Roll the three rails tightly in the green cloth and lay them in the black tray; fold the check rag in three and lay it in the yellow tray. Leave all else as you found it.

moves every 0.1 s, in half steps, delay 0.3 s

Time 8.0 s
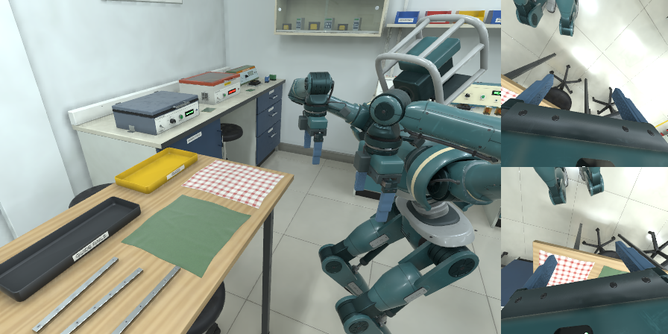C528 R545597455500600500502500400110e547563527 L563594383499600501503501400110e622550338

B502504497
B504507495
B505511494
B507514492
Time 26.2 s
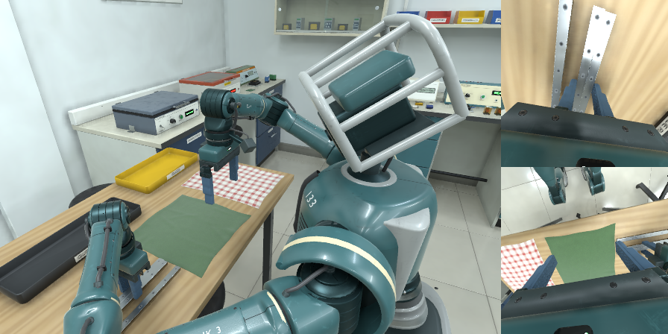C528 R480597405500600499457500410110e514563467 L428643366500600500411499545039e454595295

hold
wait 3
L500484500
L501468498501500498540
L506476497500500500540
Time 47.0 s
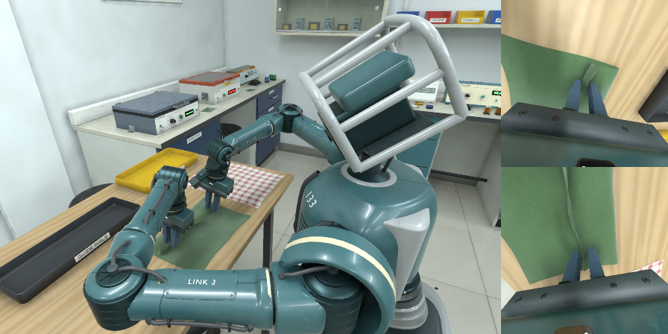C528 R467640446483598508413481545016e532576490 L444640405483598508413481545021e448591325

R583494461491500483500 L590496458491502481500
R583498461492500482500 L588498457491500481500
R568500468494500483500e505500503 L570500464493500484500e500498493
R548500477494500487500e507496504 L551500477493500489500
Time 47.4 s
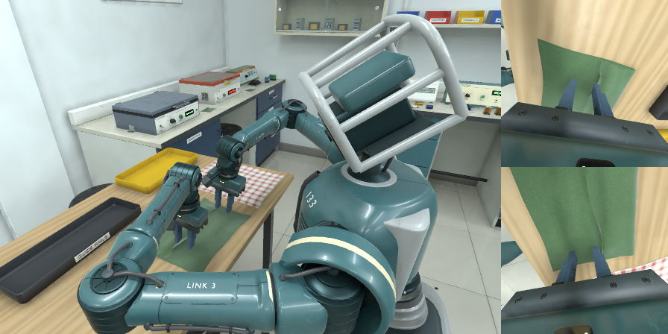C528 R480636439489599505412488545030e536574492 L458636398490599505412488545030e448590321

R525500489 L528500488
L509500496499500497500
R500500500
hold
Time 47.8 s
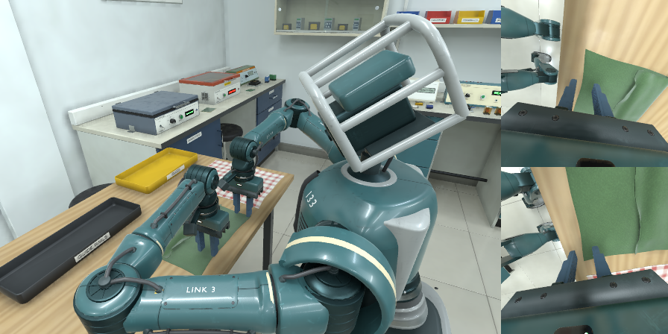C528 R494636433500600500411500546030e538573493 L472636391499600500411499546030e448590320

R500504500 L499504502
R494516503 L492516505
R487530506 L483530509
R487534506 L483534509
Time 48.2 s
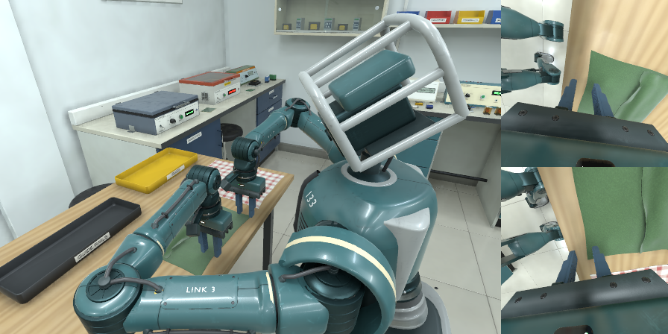C528 R494636433500600500411500546030e538574493 L472636391500600500411499546030e448590320

R491530504 L486530508
R495524501 L492524505
R497516501 L497518501
R496508502 L495510501
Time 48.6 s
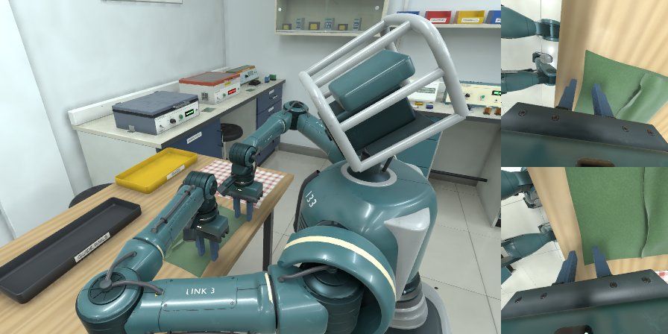C528 R491643434500600500411500546030e536577493 L469643393500600500411500546030e448594320

R494508503498500499488 L492510502498500499488
R494508503 L494510503
R496508502 L497510501
L501510498499500497497
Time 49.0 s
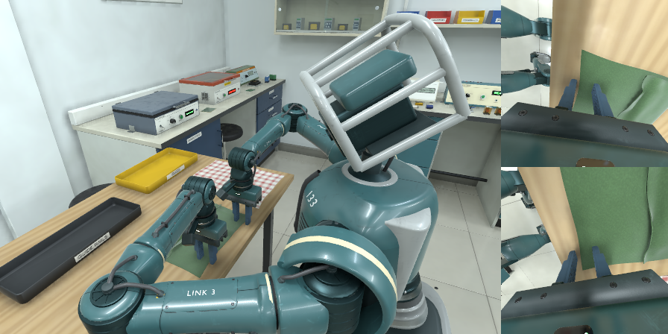C528 R490644434499600500411499546025e536578493 L468644393499600501411499546024e448594320

R500508500500500496500 L500508500498500496491
R497506501494500487500 L500508500494500487500
R496504502487500478493 L497506501490500478504
R494506503488500477500 L495506501489500475500
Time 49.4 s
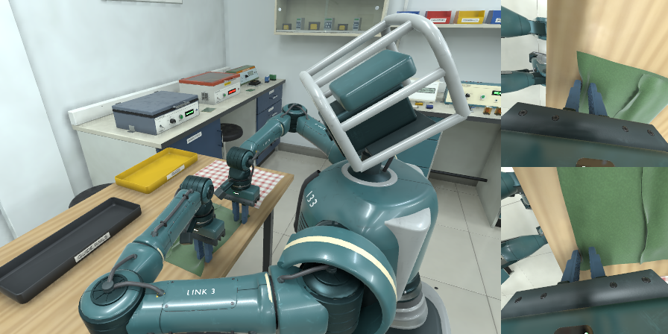C528 R490644435499600500411500546018e535578493 L467644394499600500411499545011e448594321

R492506505492500479493 L491506504489500480495
R494508503494500487495 L494508503494500487494
R496508502 L497510501
hold
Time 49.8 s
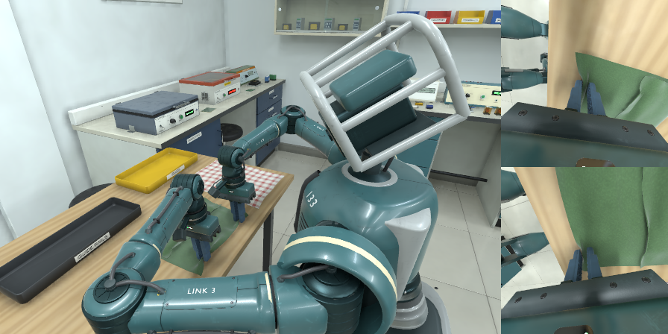C528 R488644435513599493412515545006e533580492 L466644394513599494412515545011e448596324

L498510499498500499500
hold
hold
hold
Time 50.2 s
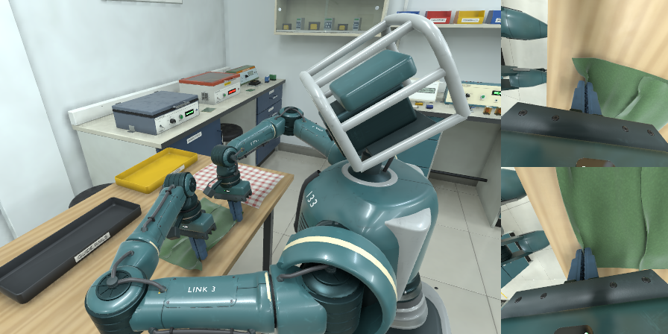C528 R488644436517598491413519545004e532581491 L465644395516598492413518545003e448596324

hold
R482492510 L484492507500500500500
R464474518 L465476516
R452454523502500501500 L454456524502500501500
R447444527502500504500 L448446525
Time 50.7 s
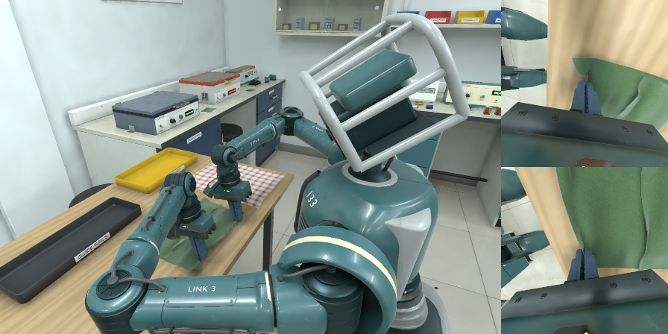C528 R487643436517598491413519545003e532580491 L464643395516598491413519545003e448595325

R442444528e482470480 L444444528501500503500
R438450531501500503500 L441450530502500504500
R431466534502500504500 L434466533502500504500e506474536
R426484535 L428484536502500504500e509478545
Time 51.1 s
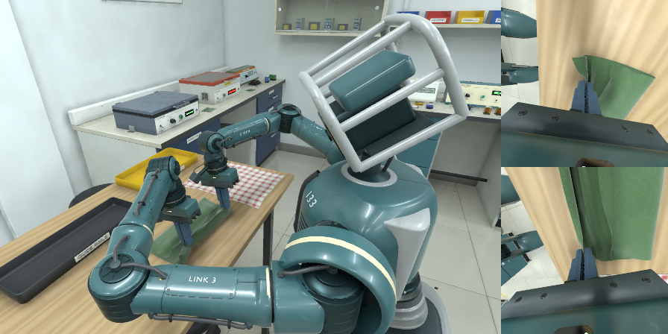C528 R473630443515598492413517545003e528576488 L451631402515598492412517545003e449590330

R425502537502500504500 L426504535502500504500
R427516538 L429518535501500505500
R434532533502500504500 L437534532501500505500
R442546528 L444546528502500504500
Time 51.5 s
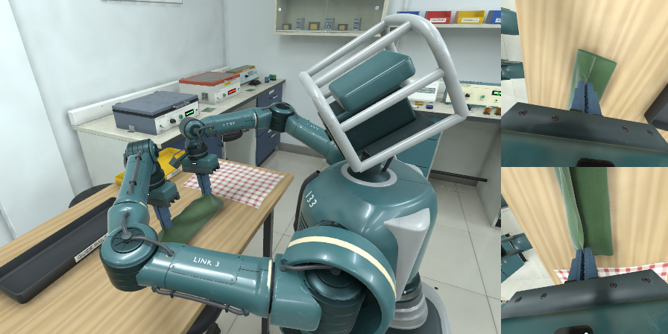C528 R459627450514599493412515545003e521575481 L437628408514599493412516545003e450586340

R445550526502498504500 L448552525502500504500
R451548524 L454548524
R462540517 L464540518
R474528513 L474528513501500503500
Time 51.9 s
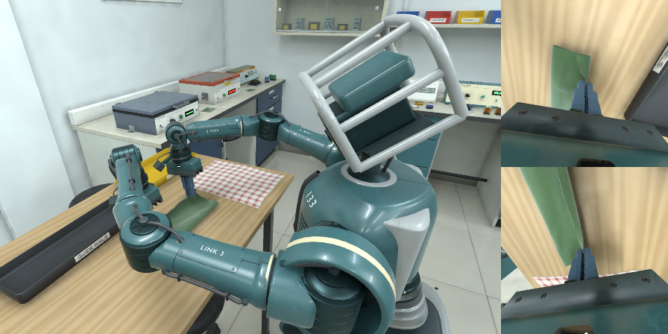C528 R446636457512599494412514545003e513580473 L425636415512599494412513545003e454589351

R486514508 L487514506
R494506503501502503513 L496506502501500503513
R498502499 L497500501
R500498500
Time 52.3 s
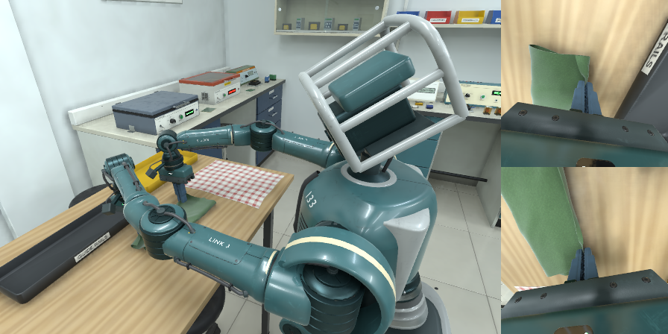C528 R440642460512599494412513545004e508585467 L419642418511599495412512545003e457591359

hold
hold
hold
hold
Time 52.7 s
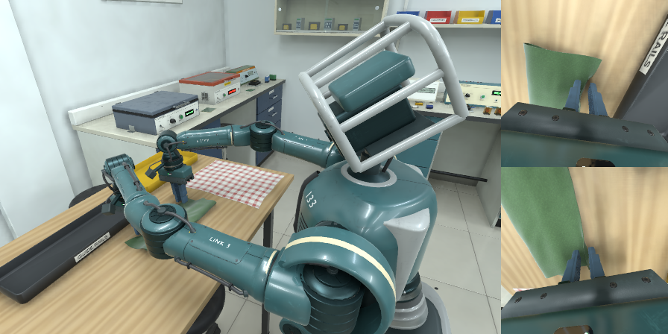C528 R439642460511599494412512546016e508585467 L419642418511599495412512545016e457591359

hold
R497478501 L497480501
R500458500500498500514 L500462504500500500540
R526458487502498501500 L520458514501500503540
R554470476503500502500 L545464522501500505540
R572480468502500504500 L564476526503500506540e483486469
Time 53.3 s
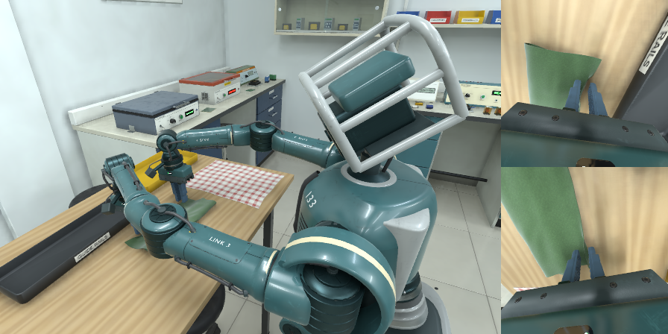C528 R439637460511599494412512545022e508582466 L418638418511599495412512545021e458589361

R582492463501500503500 L574490528505500508540
R586498460501500503500 L578496530505500508537
R587498458501500503500e554482543 L578498530503500506500
R584496459501500503500 L563498523504500505500
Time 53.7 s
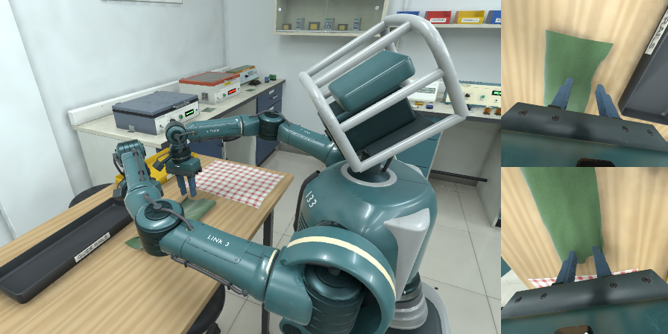C528 R451632454508600496411509545030e519577480 L429633423506600497411507546053e455586355

R586498453502496504500 L549498519502500504500
R586498453505496503500 L527500513
R590500453506496501500 L509498508
R586498460506498501500
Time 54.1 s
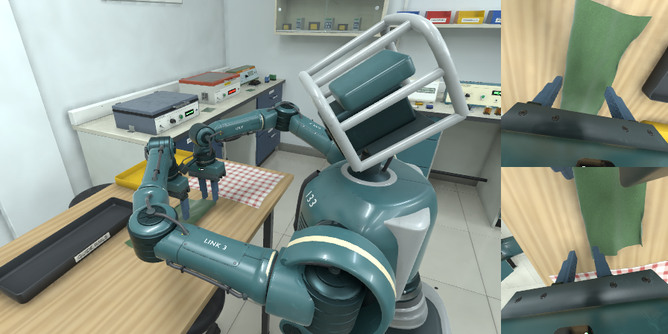C528 R470632446504600496411506546030e531574489 L444632428501600502411500546085e454587353

R583498461503498502500e528486512
R568498468e519484504
R551500477502498501500
R529500487
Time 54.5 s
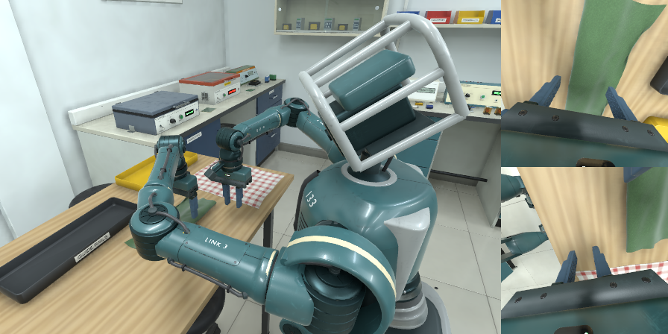C528 R489631436501600499410501545030e538572493 L446632429500600501411500546085e455586354

hold
hold
hold
L499500497 B500500499
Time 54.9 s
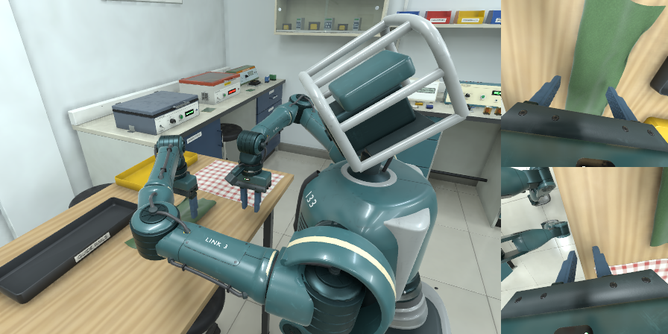C528 R498630432500600500410500544030e540570493 L446632429500600500411500545085e455586355

L497500494 B500500497
L493500491500498500500 B500500495
L493500489500496500500 B500500492
L493500484500496500500 B500500490
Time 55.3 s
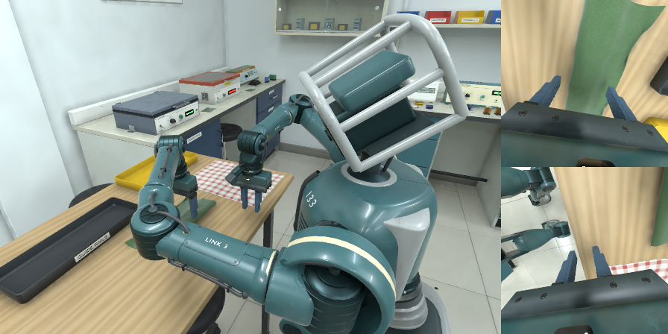C528 R498631432500600500410500544030e541570493 L446632429500600500411500546085e455586354

L492500479500496500500 B500500488
L488500477500494500500e491494476 B500500486
L486500473500492500500 B500500484
L485498470500492500500 B500500482
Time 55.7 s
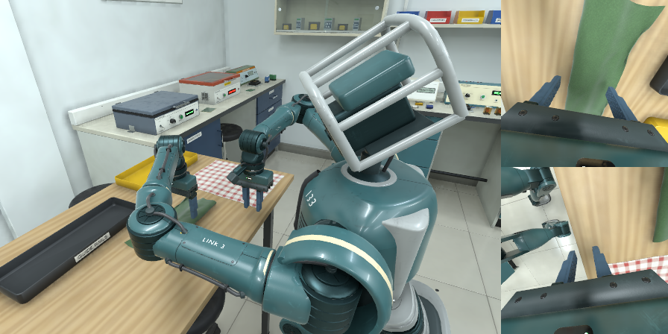C528 R500631434500600500411500546030e544570494 L446632429500600500411500546085e453587354

L484500468500492500500 B500500480
L484500468498492499500 B500500479
L484500465498492499500 B500500479
L482500464500492500500 B500500478
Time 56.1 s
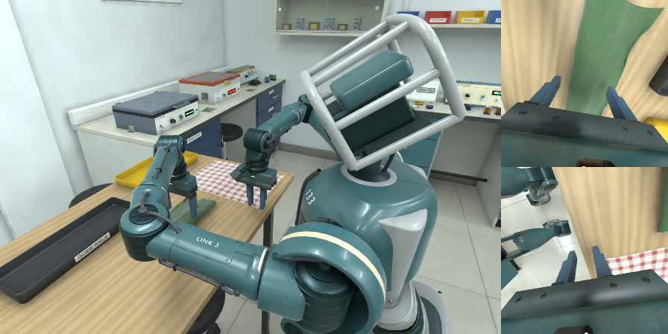C528 R504631437500600500414500551030e551570495 L446632429499600501411499545085e449586353

L480500463500490500500 B500500478
L482500464500490500500 B500500477
L482500464500492500500 B500500477
L482500464500492500500 B500500477
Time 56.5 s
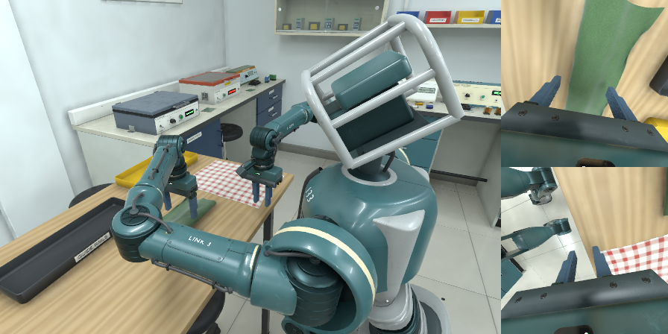C528 R508631441500600500417500556030e560570495 L446632429500600500411500546085e445587354

L482500464500492500500e490496466 B500500478
L484500465498492499500e491496464 B500500479
L484500468498492499500e492498470 B500500480
L485502470500492500500 B500500481
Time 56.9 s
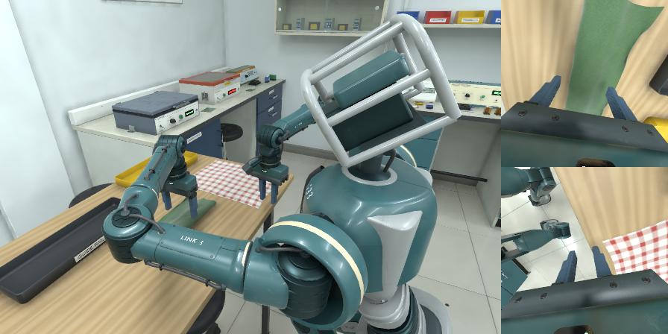C528 R514630445500600500422500563030e569570495 L446632429499600500411499546085e442587354

R500500500 L487500471500492500500 B500500482
L487498474500494500500 B500500484
L488500477500494500500 B500500486
L490500482 B500500488
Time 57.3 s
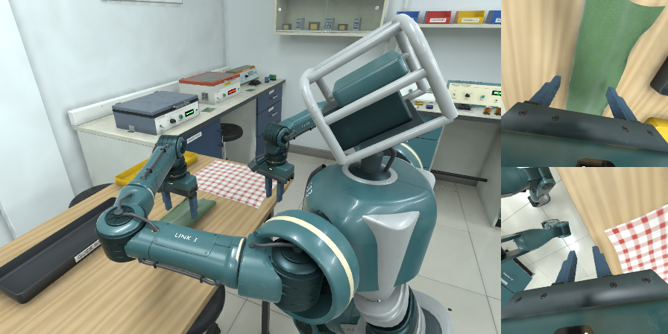C528 R518631447500600500426500567030e576570494 L446632429500600500411500545085e439587354

L492500486500496500500 B500500491
L494500487 B500500493
L496500491500498500500 B500500495
hold
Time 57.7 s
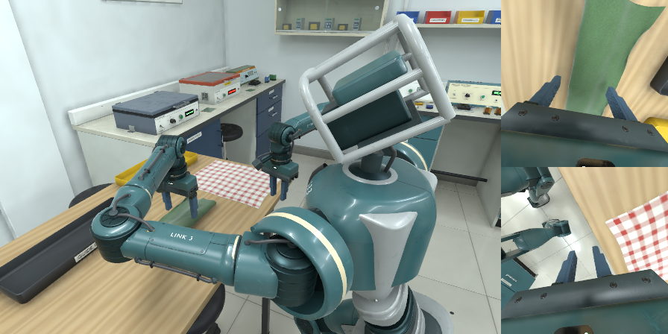C528 R521631449500600500428500570030e581570494 L446632429500600500411500546085e437588354

hold
hold
L500518500
L502536501
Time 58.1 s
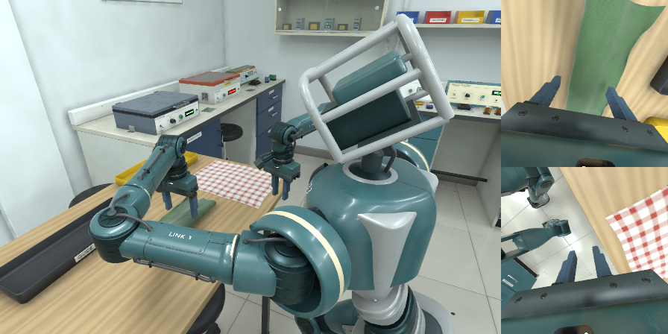C528 R522631449500600500429500571030e582570494 L446632429500600500411500546085e437588354

L501544498
L501540498
L500532500
L500524500498500499460
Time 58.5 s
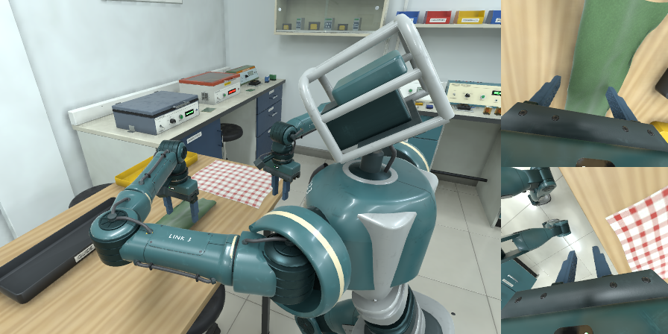C528 R522631449500600500429500571030e582570494 L446639429500600500411500546085e437591354

L498514499500500500460
L498504499500500500460
L498498499500500500460
L500498500500500500460
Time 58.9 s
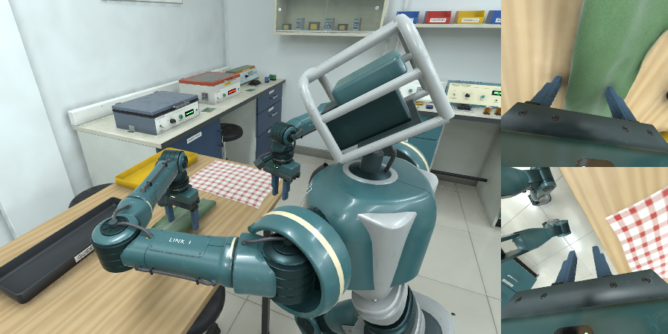C528 R522631449500600500429500571030e582570494 L446644429500600500411500546074e437593354

L500500500500500500490
L501500498500500500490
L500500500500500500490
L500500500500500500490
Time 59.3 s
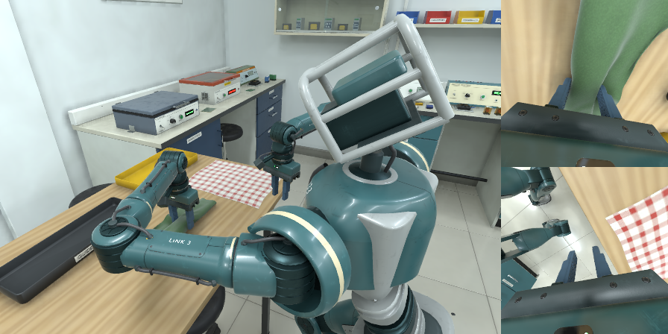C528 R522631449500600500429500571030e582570494 L446644429500600500411500546049e437593354

hold
hold
L500476500
L500450500
L498424499
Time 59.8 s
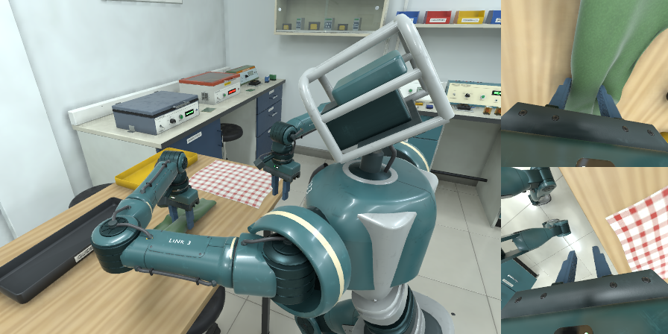C528 R522631449500600500429500571030e582570494 L446643429500600500411500546048e437593354

L489414491e500462496
L462434473e496470475
L439464457e493484456
L424488448500498500500e493496449
